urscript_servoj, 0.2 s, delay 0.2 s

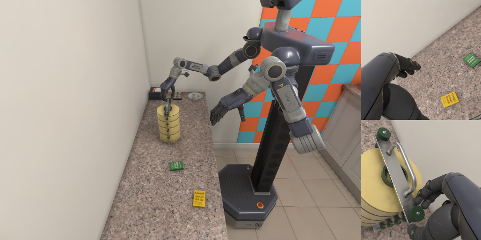R joints 21 52 -46 75 46 -76 -12, 604 -84 256, 0 0 -100, 77 64 0, 34, tips 15 22 124, 24 71 125, 6 71 126, -10 40 65, -21 39 59. L joints -85 -67 142 120 83 -109 9, 321 400 435, 0 0 -100, -100 0 0, 96, tips 15 12 123, 21 -106 124, 4 -106 125, -13 -107 122, -28 -104 102. Torso joints 710. Base. Camera 474 1012 872, 4 -81 -58, -100 -3 -3
servoj([0.3661, 0.9149, -0.7973, 1.3140, 0.7952, -1.3294, -0.2081]) # right
rq_move(166) # right
set_thumb([0.015, 0.022, 0.124]) # right
set_index([0.024, 0.071, 0.125]) # right
set_middle([0.006, 0.071, 0.126]) # right
set_ring([-0.010, 0.040, 0.065]) # right
set_little([-0.021, 0.039, 0.059]) # right
servoj([-1.4825, -1.1612, 2.4742, 2.0964, 1.4426, -1.9035, 0.1528]) # left
rq_move(0) # left
set_thumb([0.015, 0.012, 0.123]) # left
set_index([0.021, -0.106, 0.124]) # left
set_middle([0.004, -0.106, 0.125]) # left
set_ring([-0.013, -0.107, 0.122]) # left
set_little([-0.028, -0.104, 0.102]) # left
set_torso([0.710])
set_base([0.000, 0.000, 0.0000])

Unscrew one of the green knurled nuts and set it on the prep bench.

servoj([0.2640, 0.8545, -0.8098, 1.4304, 0.3257, -1.4444, 0.5019]) # right
rq_move(164) # right
set_thumb([0.015, 0.023, 0.124]) # right
set_middle([0.006, 0.072, 0.126]) # right
set_ring([-0.010, 0.040, 0.066]) # right
servoj([-1.4835, -1.1614, 2.4733, 2.0958, 1.4416, -1.9030, 0.1530]) # left
